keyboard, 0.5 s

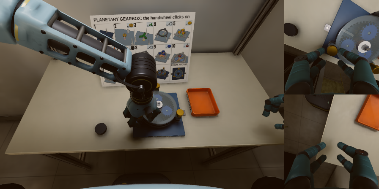R 425 399 185, 1 100 0, -37 0 93, 27, tips 19 -22 131, 19 22 131, -19 22 131, -19 -22 131. L -2 440 204, 0 100 0, 89 0 46, 31, tips 18 24 131, 19 -24 131, -19 -23 131, -19 24 131. Base. Head -1 56. Camera 536, 0 83 56, 100 0 0

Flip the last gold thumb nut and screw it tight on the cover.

L> d8 w18 q59 x1
